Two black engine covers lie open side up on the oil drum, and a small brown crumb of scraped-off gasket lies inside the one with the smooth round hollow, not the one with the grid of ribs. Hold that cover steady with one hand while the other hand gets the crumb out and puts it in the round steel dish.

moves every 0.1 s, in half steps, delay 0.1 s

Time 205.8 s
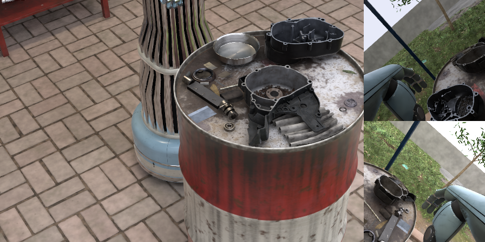C541 R473713633500600500556500417108t516523626i525655627m507655627r489656622l472656603e383696678 L560716683500600500445500583108t516477626i525345627m507345627r489344622l472344603e590710753

hold
Li499500500m500502500
Li497500500m499522502r499512503l500503502
Li494500500m498556492r499548501l502530515
Li493500500m500573472r500579478l507572508
Li494500500m502562455r502576450l509588473
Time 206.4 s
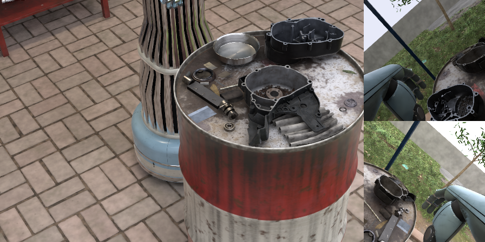C541 R473713633500600500556500417108t516523626i525655627m507655627r489656622l472656603e383696678 L560716683500600500444500583089t516477626i519345627m505398620r488392622l474377618e590710753

Lr502544455l505563447
Lm501511481r501515471l501524456
L500500500t500500499m500502493r501502494l501503481
Lt500501499r501501497l501499494
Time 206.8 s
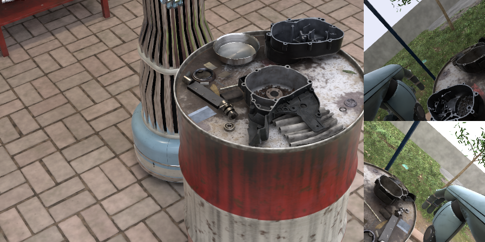C541 R473713632500600500556500417108t516523626i525655627m507655627r489656622l472656603e383696678 L560716683500600500445500583073t516477627i516345627m507431583r490436575l479440568e590710753

Lt500501500r501501497l501499496
Lt500503499l501499496
Ri499500500m500498500 Lr500500497l501500498
Ri497500500m499478502r500488503l500497502
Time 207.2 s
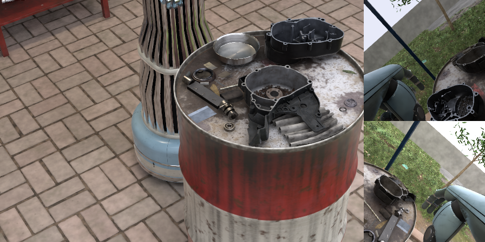C541 R473713632500600500556500417108t516523626i524655627m507654627r489656623l472656603e383696678 L560716683500600500445500583072t516476627i516345627m507431581r491437572l480439563e590710753

Ri494500500m498444491r499453501l502470515 Lt500501500
Ri493500500m500427472r500421478l507428508
Ri494500500m502439455r501424450l509412473
Rr501455452l505439449
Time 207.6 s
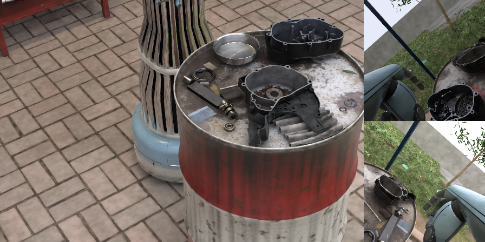C541 R473713632500600500556500417079t516522626i517655627m506580602r488578603l478585612e383696678 L560716683500600500445500583073t516477627i516345627m507431581r491437572l480439563e590710753

Rr502485471l502475456
Rm500497494r501497492
Rr501499497l502500496
Rr500500498l502500497
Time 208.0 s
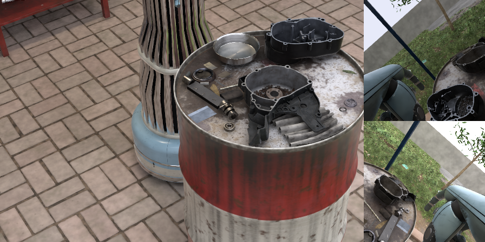C541 R473713632500600500556500417073t516523627i516655627m507569582r490563573l479560568e383696678 L560716683500600500445500583073t516477627i516345627m507431581r491437572l480439563e590710753

Rt500501500i500498500r500500498l501500495 Lt500499500i500501500
R516498497501500501500t500508501i500488500 L502496485497506500500t500492501i500512500e505490509
R536494486504500502500t500510502i500488500 L507490456493516501500t500490502e513478521
R554490473507500502500t500511500i500488500e558490448 L513484434490526504500t500490500i500512500e512480522
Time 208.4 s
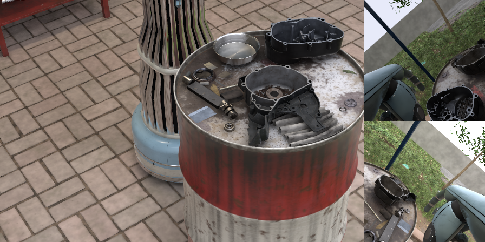C541 R476713631499600502555502417062t516529627i516645627m507569582r490563571l479560564e385692676 L560714678500600498449502586062t516471627i516354627m507431581r491437572l480439563e592708755

R568490465510500505500t500512500i500488500e589522425 L514482420488532505500t500489500i500512500e505498512
R580490463510500505500t500511500i500488500 L515480412486534505500t500489499i500512500
R583490466508498506500t500507500i500488500 L516480410484536503500t500492500i500512500
R581488467508498506500i500488500 L516480413483536502500i500512500
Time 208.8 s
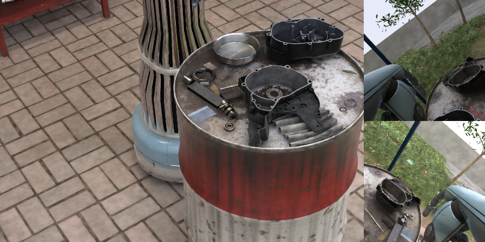C541 R492711624495599510556511418044t516540629i516631627m507569582r490563571l479560563e407696661 L564711660496599491472507596043t516459629i516368627m507431581r491437572l480439563e591708754

R578488464508500506500t500504498i500488500 L515480412483534505500i500512500
R577490463508502503500t500507500i500488500 L516480410483534505500t500496498i500512500
R578492464508500503500t500512500i500489500 L516480410483534505500t500492500i500505500
R577492466507500505500t500512500i500495500 L515480412484534503500t499488500i500505500
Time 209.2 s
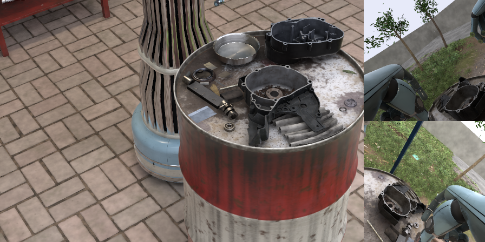C541 R512708616489598518555521419026t517550628i516615627m507569582r490563571l479560563e429694654 L567706637488598482501518598031t517454628i516382627m507430581r491437572l480439563e587709746

R577490466507500505500t500512499i500496500 L515480412483534502500t499488500
R570490467508500503500t499512499 L516480413483532502500t500488499m500501500
R562494471507500502500t499501500 L516482419484528503500t500499500
R551496476504500502500t499504500i501492499m500499498r500500499l501500498 L511484431487524504500t500496500i501508499m500502498r500500498l500500498
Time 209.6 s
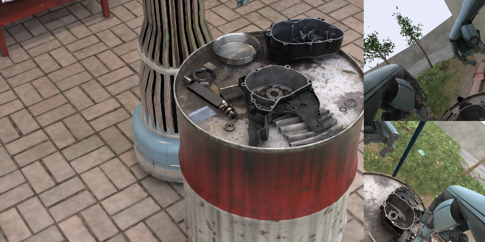C541 R525707610486596525554528421015t517560627i516613627m507570582r490563571l479560563e450689653 L570702621481595477521527594019t517443628i516385627m507430581r491437572l480439563e578703731

R539496481501502501500t499505499i500499500m500499500r500500501l501500499 L508488447490518501500t499495499i500501500m500501500r499500500l501500500
R523496487500502500500t499505499i500501500r500500501 L503492468493510501500t499495499i500499500
Rt499504499r500500501 L499496487t499495499
R500500500i500497500m500499499r500500499 L500498497499500499500
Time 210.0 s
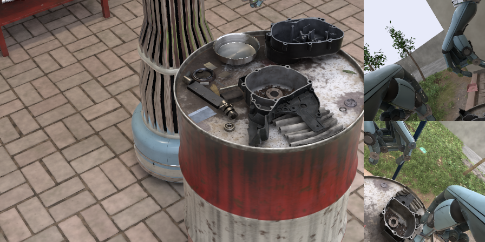C541 R531706607485595526553530421011t517563627i516612627m507570582r491563572l479560563e458686655 L570701613477594475530532590014t517439627i516386627m507430581r490437572l479439563e569694722

Rt499503499i500501500m500499500r499500500
Ri500501500r499500500 Lt499499500
Rt501498500i501502500m500498501r499498502l501499502
Rt507488502i503513501m498503507r498502507l500501506
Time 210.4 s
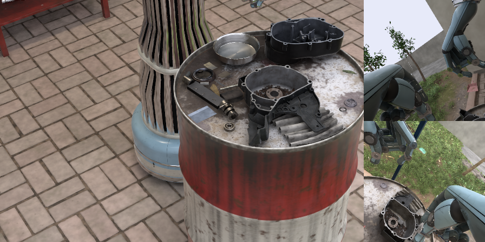C541 R531706607485596526553530421009t517566626i516612627m507570582r490562572l479560563e457686655 L571701613478594474530531590014t517438627i516385627m507430581r490437572l479439563e568694722

Rt507490502r498502507l499501506
Rt507490502i503513501m499504507r498502507l499502506 L499500501
Rt508489501i505513500m500504507r499503507l499502506
Rt507488500i504513499m501505507r499503507l500503506
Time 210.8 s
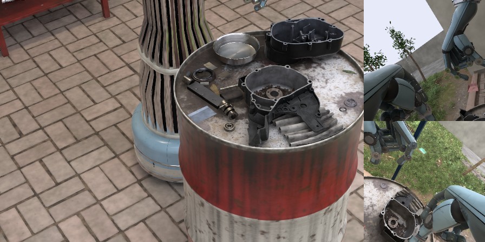C541 R531706607485596526553529421031t526553629i521628629m505573590r488564581l477561571e457686655 L570701613478594474530531590013t517438627i516385627m507430581r490437572l479439563e569694722

Rt508487500i504513499m500505507r500504507l500503506
Rt508487499i502513498m500506507r500504507l500504506
Rt508487498i501513497m500506507r501505507l500504506
Rt508486497i501513497m500506507r501505507l500504506
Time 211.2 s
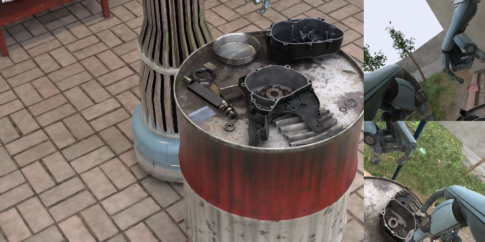C541 R531706607485596526553529421059t536537628i524645626m505580600r488570590l477566579e457686655 L570701613478594474530532590013t517438627i516385627m507430581r490437572l479439563e569694722

Rt508486496i501513496m500507506r500506507l500505506
Rt508486495i501512495m500507506r500506507l500505505
Rt508486494i501512494m500508506r500506506l500505505
Rt508488494i501512494m500508506r500507506l500506505
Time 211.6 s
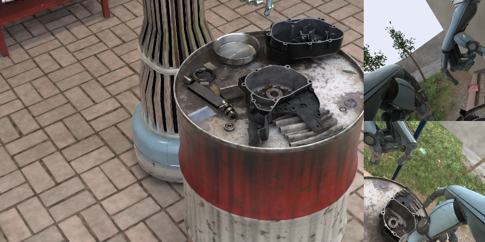C541 R531706607485596526553529421088t546520623i526661621m505589608r488577599l477572586e457686655 L570701613478594474530532590013t517438627i516385627m507430581r490437572l479439563e569694722

R499504501t508493495i500512493m500508505r500507506l500506505 L500502500
R500512500t509497497i501512493m500509505r500508506l501506505e504516499 L500512500e500518497
R501524499t509500497i501511492m500509505r500508505l501507504e507534496 L500524500e503538494
R501538499501500501500t509501497i501510493m500510504r500508505l500507504e510548493 L501538499e506554495
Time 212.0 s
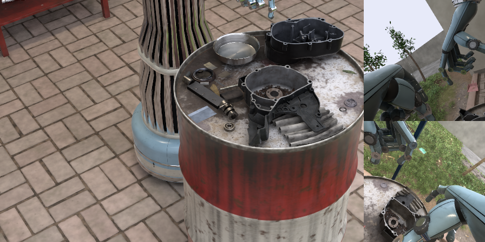C541 R531710607485595526553530421106t559517619i527677611m505601615r488588607l477580592e458690654 L571705613478594474530532590013t517438627i516385627m507430581r490437572l479439563e569698722

R500546500t508498496i500508495m500510504r500509505l500507504e508556490 L501546499e509562495
R500552500t508501496i500505497m500510503r500509504l499507504e505562490 L500552500e510568496
R500552500t508501496i500504497m500510503r499509504l499508503e502562490 L499554501e510568496
R500544500t508499495i501504497m500511503r499510504l499508503e503552492 L499544501501500501500e507558496
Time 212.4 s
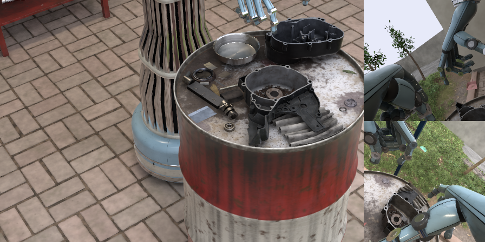C541 R531720607485595526553530421108t568517614i527684607m505612619r488597612l476588597e459704652 L571715613478594474530531590013t517438627i516385627m507430581r490437572l479439563e571713721

R499536501t508499495m500511502r499510503l499508503e503544492 L500536500e509548495
R499536501t508500495i501503498m500511502r500510503l499509502e505546490 L500536500e509550495
R500540500t508501495i500503498m500511501r500511502l499509502e505550490 L500542500e510558496
R500540500t508502495m500512501r500511502l499509502e505548490 L500540500e510558496
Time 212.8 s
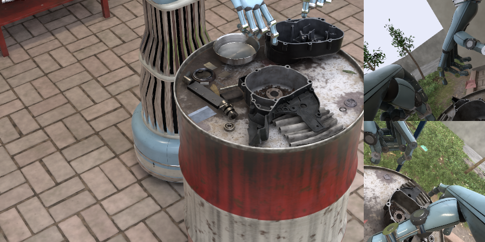C541 R531729607485595526553530421108t578517608i528688604m505626622r487610616l475599600e460714650 L571724612478594475530531590013t517438627i516385627m507430581r490437572l479439563e573724720

R499540501t508501495i500503499m500512500r499511501l499509501e503548489 L500538500e510556496
R500540503t507499494i500503499m500512500r499511501l499509501e505550490 L499540501e512556495
R500538500t507498493i500503498m500512499r499511500l499509500e506548489 L500540503e512556495
R500538500t506497493i500504496m500512498r500511500l499509500e506546489 L501538501e512554495
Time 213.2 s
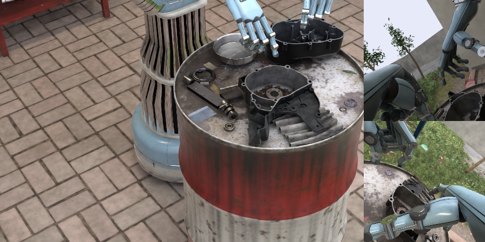C541 R531738606485595526553530421108t588519602i528692602m505641622r486624618l473610602e460726648 L571733612478594475530531590013t517438627i516385627m507430581r490437572l479439563e575737719

R500540503t507500494i501504496m500512498r500512499l499510500e506550489 L500538500e510554493
R500538503t507501494m500512497r500512499l498510499e506550489 L499536501e510554493
R500538500t506500493i500503497m500512497r499512498l498510499e506548489 L499538501e512556495
R499536501t506497492i500503497m500510498r499512498l498510498e508548488 L499538501e512556495
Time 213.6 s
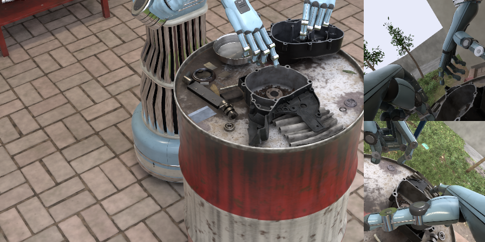C541 R531747606485595526553530421108t597525595i529697597m505656619r486639617l471622601e461737645 L571741612478594475530531590013t517438627i516385627m507430581r490437572l479439563e578749718

R499536501t506497492i500503497m500507499r499512497l498510498e508550488 L499536501e510556493
R499530501t505500492m500506500r499511497l498509498e509546486 L497528503e512550492
R498520504t505498491m500505500r499509498l499507498e509536489 L498518504e512540492
Rt505498491m500505500r500507499l499505499e507522493 L498506504499500499500e506522495
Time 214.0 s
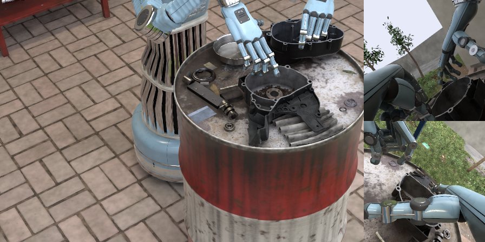C541 R531754607485595526553530421108t604524586i529700594m505665618r485653613l469634599e463747642 L571748613478594475530531590013t517438627i516385627m507430581r490437572l479439563e580760716

R497498503t505503493m500505500r500505500l500504500
Rt505504493m500505500r500505500l500504500
R500502500500500500500t505503493m500505500r500504500l500503500
Rt504504492m500505500r500504500l499504500 L500504500
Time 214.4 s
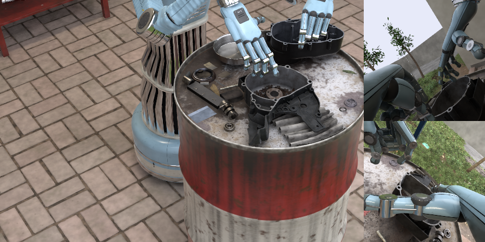C541 R531753607485595526553530421108t610529577i529700594m505672618r485660613l469639598e463747642 L570748613478594474530531590013t517438627i516385627m507430581r490437572l479439563e580761716

Rt504503492m500505500r500504500
R499500501t504502492i499491512m502487505r503491505l502492504
Rt504501492m502487506r503488505l498489505
Rt504501491i500491511m503487505r502488505l498489504
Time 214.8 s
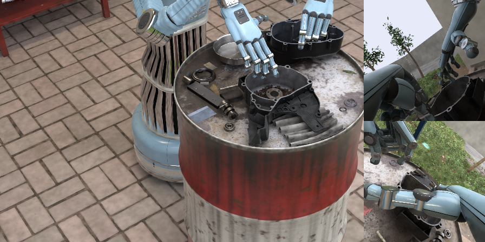C541 R531753607485595526553530421108t616532567i528693603m506665622r487654617l470635601e463747642 L570748613478594474530531590013t517438627i516385627m507430581r490437572l479439563e580761716

Rt503502492i499490511m503487504r499488504l500490503
Rt503502491i499489510m500487504r496487503l502491502
Rt503502492i499489510m498487503r496487503l503491502
Rt502502491i499489509m497487502r497487502l503491501
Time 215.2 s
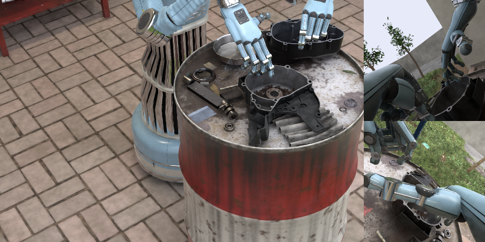C541 R531753607485595526553530421108t620534556i527681615m507650627r484639621l470623605e463747642 L570748613478594474530531590013t517438627i516385627m507430581r490437572l479439563e580761716

Rt502502491i499489508m499487502r500488501l504491501
Rt502503492m500487501r501488501l504491500
Rt502501491i500494503m500487501r501488500l504491500
Rt502501492i500495502m500487500r501488500l504491499
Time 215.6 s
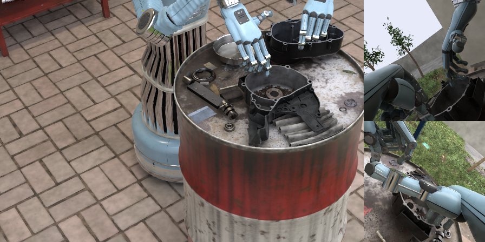C541 R531753607485595526553530421098t622538546i526670623m506634629r484624623l471612606e463747642 L570748613478594474530531590013t517438627i516385627m507430581r490437572l479439563e580761716

Rt501501495i500496502m500487499r501488499l505492499
Ri499495502m500488499r501488499l505492499
Ri500496502m500488498r501489498l505492498 L499506487
Ri500496501m500488498r501489498l505492498 L502520463504496499500
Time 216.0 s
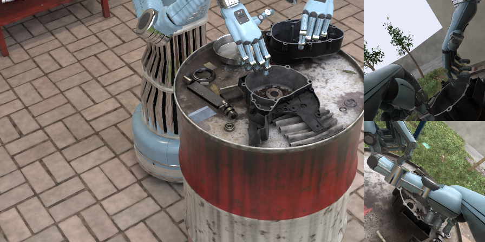C541 R531753607485595526553530421086t623539541i525664626m506618628r486609621l471602605e463747642 L571749612478594474530532590013t517438627i516385627m507430581r490437572l479439563e580760715

Ri500497501m500488497r501489497l505492498 L503530444507494496500
Ri500497500m500489497r501489497l505492497 L502536434507492496500
Ri500497500m499489496r501490496l506493497 L502544439507492496500
Ri500497500m499489496r501490496l506493497 L501554453506494495500
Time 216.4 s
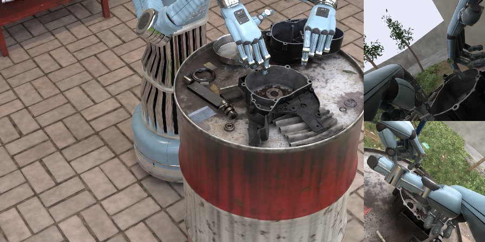C541 R530753607485595526553530421077t623539541i526660627m506603624r487596617l471592602e463747642 L571757599481596479526525593013t517438627i516385627m507430581r490437572l479439563e572752707

Ri500496501m500490495r501490495l506493496 L500554473
Ri500495501m500490495r501491495l506493496 L498546491
Rm500490495r501491495l506493496 L499530501
Ri500496500m500491494r501491494l506494496 L498514504
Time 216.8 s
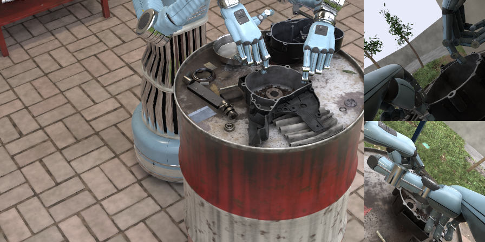C541 R531754607485595526553530421067t623539541i525654627m505590617r488584611l471585599e463747642 L571767596483597480525524594013t517438627i516385627m507430581r490437572l479439563e570755706

Ri500497500m500491494r501492494l506494496
Rm500491494r501492494l506494495
Rm500492493r501493493l506494495
Rm500492493r500493493l506494495 L500498500t499501501i502504500
